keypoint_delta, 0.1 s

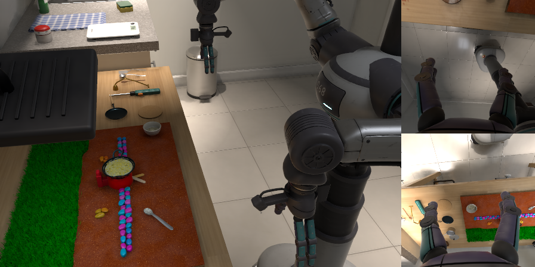R 16 426 952, 0 100 0, 20 0 -98, 83, tips 0 -50 96, 8 49 97, -8 49 97. L 135 430 351, 0 100 0, -20 0 98, 83, tips 0 50 96, 8 -49 97, -8 -49 97. Camera 646, 0 58 82, 100 0 0

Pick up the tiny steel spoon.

R500521500 L500520500
